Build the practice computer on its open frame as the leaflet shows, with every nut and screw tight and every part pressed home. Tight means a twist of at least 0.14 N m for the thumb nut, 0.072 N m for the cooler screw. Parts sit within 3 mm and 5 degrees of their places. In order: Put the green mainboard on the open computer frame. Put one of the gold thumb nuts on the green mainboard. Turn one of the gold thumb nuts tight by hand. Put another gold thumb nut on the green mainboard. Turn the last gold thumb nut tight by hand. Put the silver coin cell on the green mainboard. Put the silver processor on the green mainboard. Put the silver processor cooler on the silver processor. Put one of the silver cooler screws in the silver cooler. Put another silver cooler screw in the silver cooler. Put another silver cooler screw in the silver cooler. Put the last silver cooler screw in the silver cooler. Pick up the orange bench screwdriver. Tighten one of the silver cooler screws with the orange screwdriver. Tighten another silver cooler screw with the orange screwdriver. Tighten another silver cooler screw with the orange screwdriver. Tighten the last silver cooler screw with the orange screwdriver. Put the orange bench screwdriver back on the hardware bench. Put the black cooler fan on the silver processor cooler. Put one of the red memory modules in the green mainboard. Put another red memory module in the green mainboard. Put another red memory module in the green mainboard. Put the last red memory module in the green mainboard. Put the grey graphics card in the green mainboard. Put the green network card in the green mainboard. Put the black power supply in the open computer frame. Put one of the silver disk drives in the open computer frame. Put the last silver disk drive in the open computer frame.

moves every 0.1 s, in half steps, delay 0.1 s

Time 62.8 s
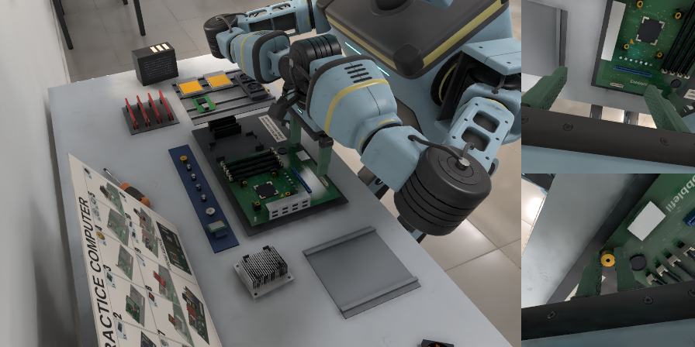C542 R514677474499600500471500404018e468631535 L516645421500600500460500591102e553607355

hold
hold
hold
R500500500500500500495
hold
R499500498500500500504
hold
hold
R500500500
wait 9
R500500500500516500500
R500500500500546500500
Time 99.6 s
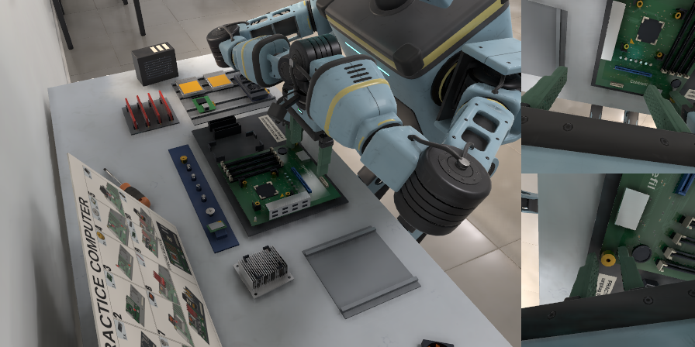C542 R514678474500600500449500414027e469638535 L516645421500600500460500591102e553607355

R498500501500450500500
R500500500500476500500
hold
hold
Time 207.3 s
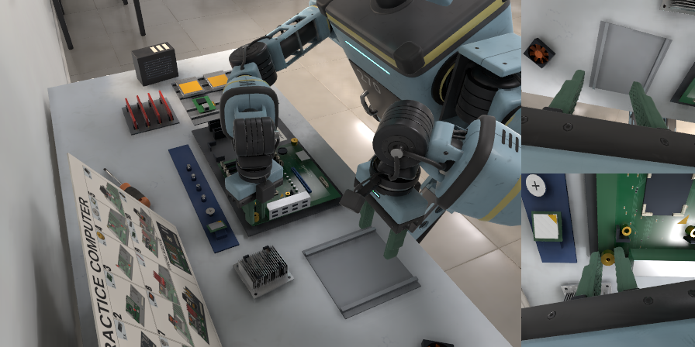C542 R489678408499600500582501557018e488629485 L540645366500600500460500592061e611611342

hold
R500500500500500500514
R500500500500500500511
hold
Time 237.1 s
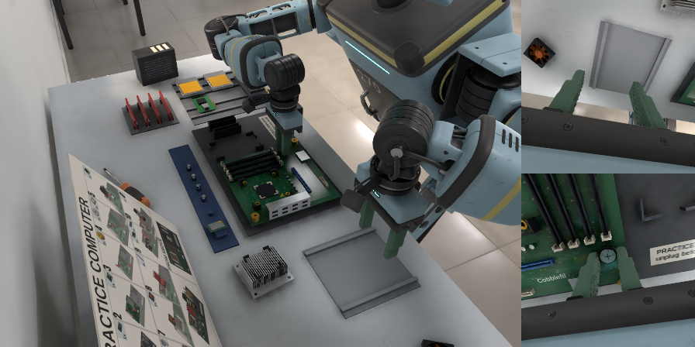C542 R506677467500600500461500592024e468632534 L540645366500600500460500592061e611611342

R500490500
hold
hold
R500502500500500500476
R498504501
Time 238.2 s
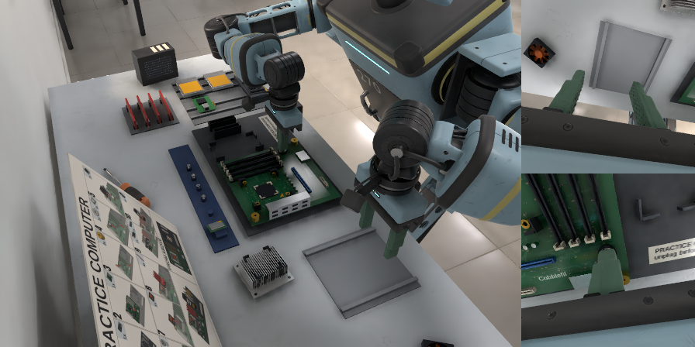C542 R506676467500600500461500592000e468632534 L540645366500600500460500592061e611611342

R500502500
R500502500
R499502498
R499502498
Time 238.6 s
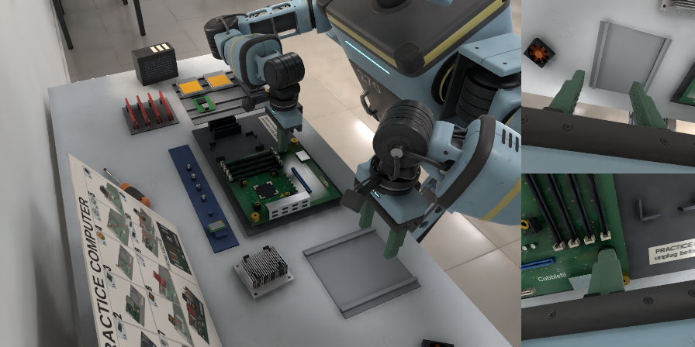C542 R506677467500600500461500592000e468632534 L540645366500600500460500592061e611611342

R500504500
hold
R498504501
hold
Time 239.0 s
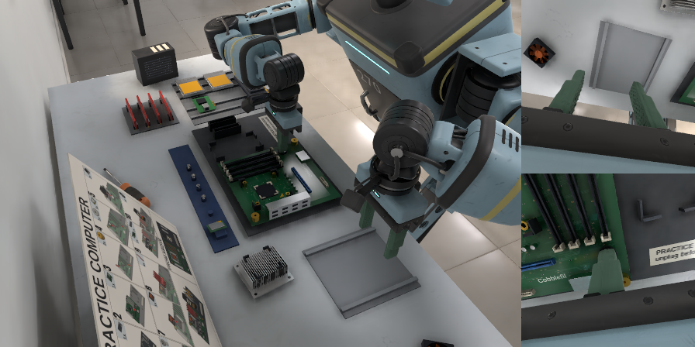C542 R506677467500600500461500592000e468632534 L540645366500600500460500592061e611611342

R500504500
R500506500
hold
R500508500
hold
R500510500
R500512500
hold
R500514500
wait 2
R500506500500498500514
R500498500500498500516
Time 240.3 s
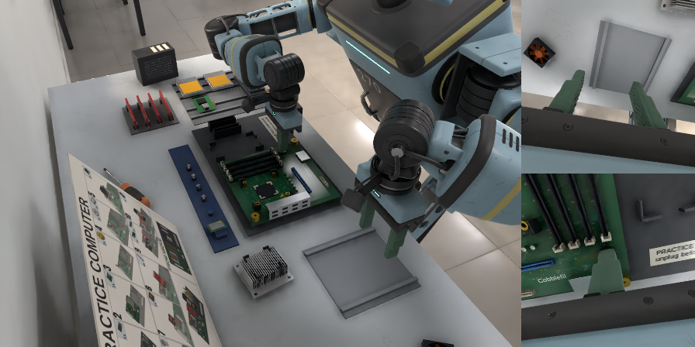C542 R506677467500600500461500592000e468632534 L540645366500600500460500592061e611611342

R498480501
R498464501500500500504
R501466502e495472496
R500478500
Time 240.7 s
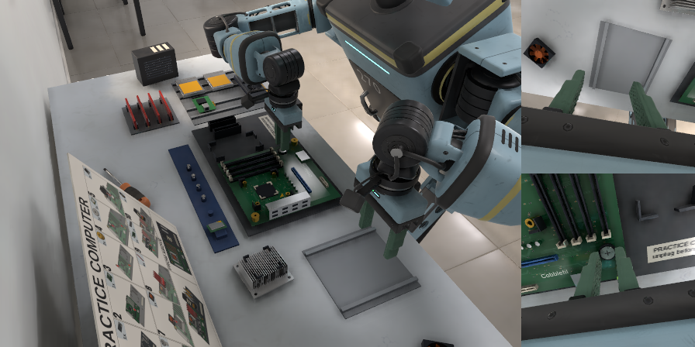C542 R505673467500600500460500592020e468628534 L540645366500600500460500592061e611611342

R500490500e497482499
hold
hold
hold
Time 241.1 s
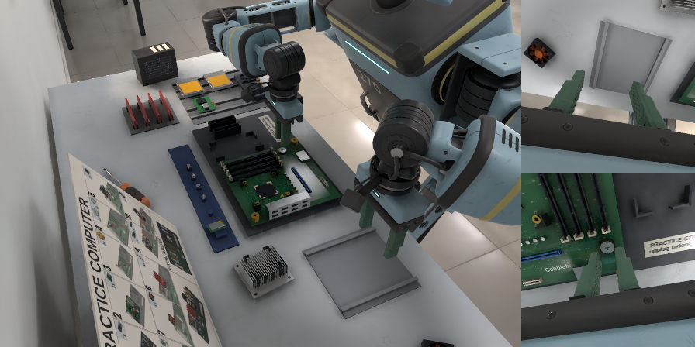C542 R506671467500600500460500592020e467626533 L540645366500600500460500592061e611611342

R497498495500498500500
R492498491498494501505
R488498484498486501500
R484496477496482500500
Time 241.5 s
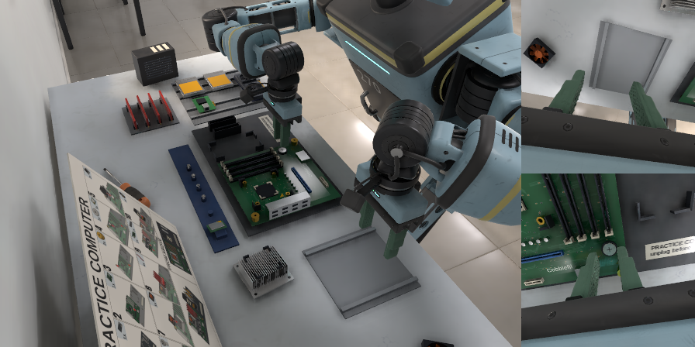C542 R504670465499600499455500589025e467626533 L540645366500600500460500592061e611611342

R479496468494476501500
R476496463494470501500
R472494461494468501500
R471494459492468502504
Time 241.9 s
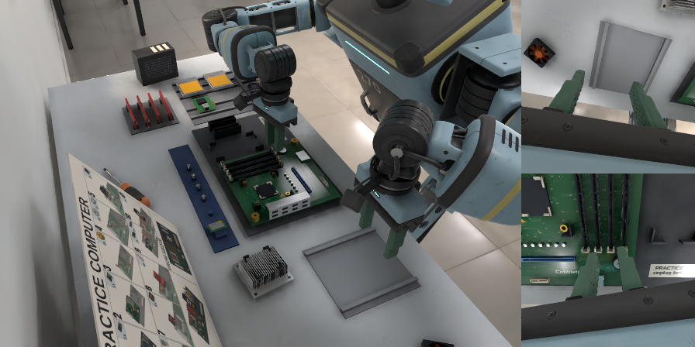C542 R499669458499600495437504578025e467625530 L540645366500600500460500592061e611611342

R472496458492468502500
R473496460494468501506
R473494460494468501500
R473494460492468502503
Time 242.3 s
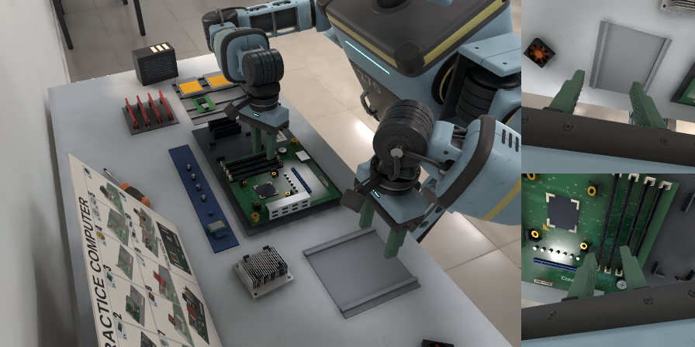C542 R492668449500599490420506560032e468624527 L540645366500600500460500592061e611611342

R472496461492468502500
R472496461491468501500
R471494459491468501500
R470494458492468502505
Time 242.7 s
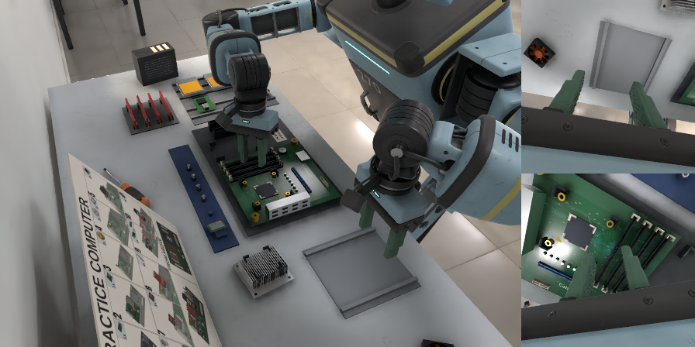C542 R486667440503599484408509538035e468624523 L540645366500600500460500592061e611611342

R472492458494466501500
R473492460494466501500
R472494461492468502500
R473494463492468502505
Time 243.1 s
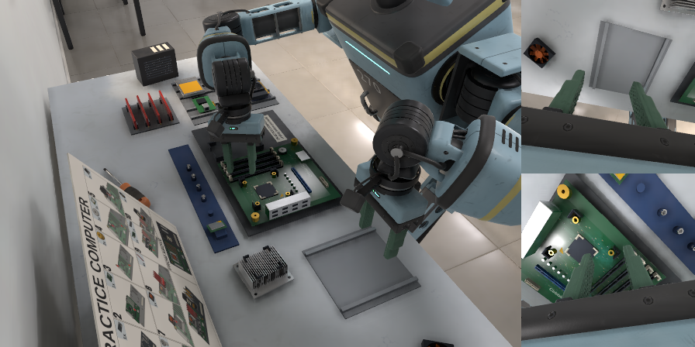C542 R480665431506598480401509513040e470623518 L540645366500600500460500592061e611611342

R473496463492468502500
R473498460492468502500
R472510458490468503500
R473522455488470503500
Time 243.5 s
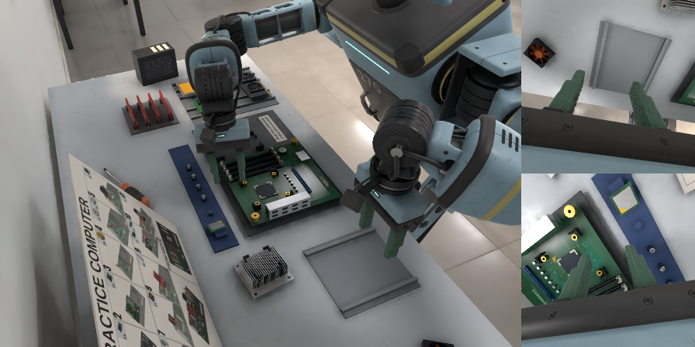C542 R474666423510597476401507488045e472623512 L540645366500600500460500592061e611611342

R474536453488470503500
R477542453489472504504
R481544460489476504500
R486536469488482503497
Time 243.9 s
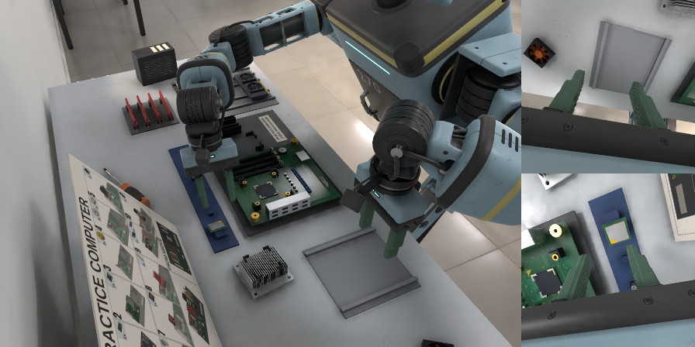C542 R468674413513595471406503467049e475628505 L540645366500600500460500592061e611611342

R490526480492488502500
R494518487495492503500
R498510492
hold
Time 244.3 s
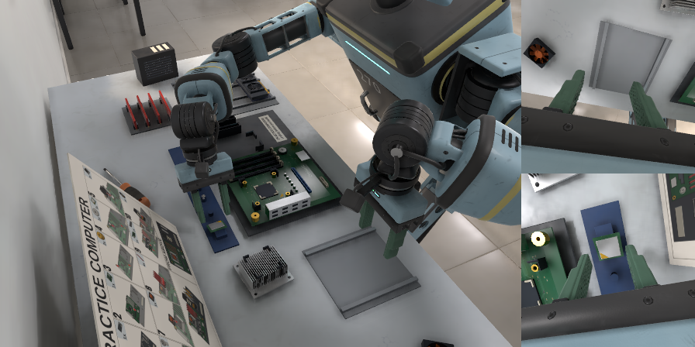C542 R467678410514594468408500460046e477630502 L540645366500600500460500592061e611611342

hold
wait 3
R502502499
R502504496500500500503
R503510493
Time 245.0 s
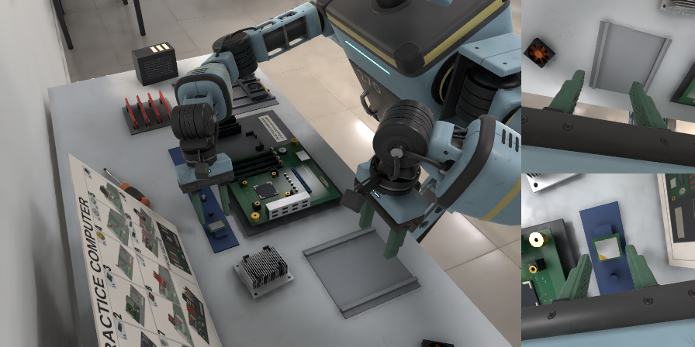C542 R467679409514594467408500461046e477630502 L540645366500600500460500592061e611611342

R501516495500500500495
R501518495
R503514493
R503510493
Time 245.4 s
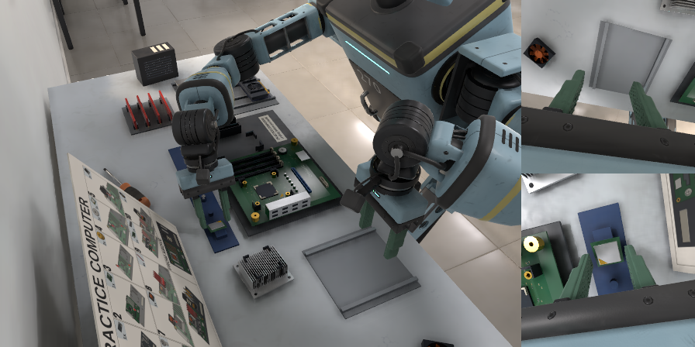C542 R467682408514594467408500461044e478632500 L540645366500600500460500592061e611611342

R502506496
hold
hold
hold
R498502501
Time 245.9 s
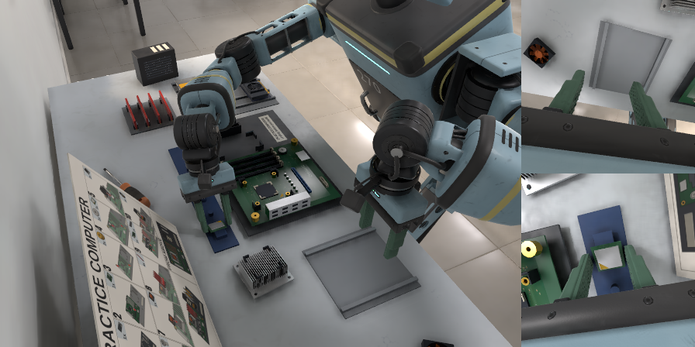C542 R468683407514594467408500461044e479632500 L540645366500600500460500592061e611611342

hold
hold
hold
R500500500500500500495
hold
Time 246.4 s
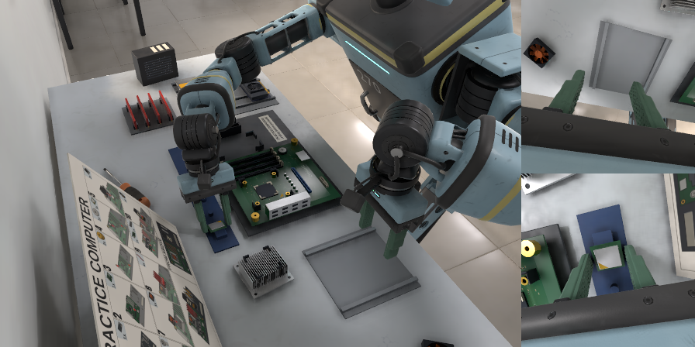C542 R468683407514594467408500461041e479632500 L540645366500600500460500592061e611611342

R500500500500500500495
R500500500500500500495
hold
R500500500500500500495
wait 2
R498490501
R497478502
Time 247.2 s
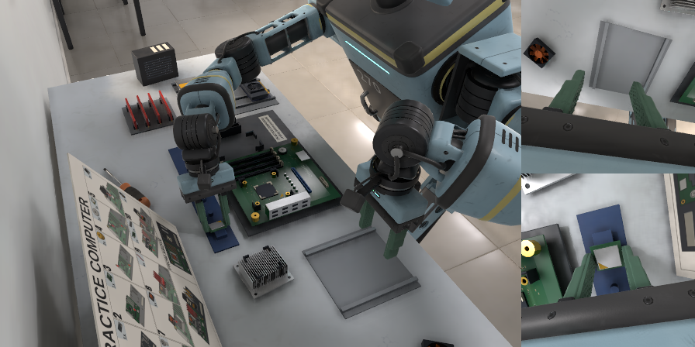C542 R468683407514594467408500461037e478632500 L540645366500600500460500592061e611611342

R496464505
R500456507
R502454511502506499500
R503460512503512498500
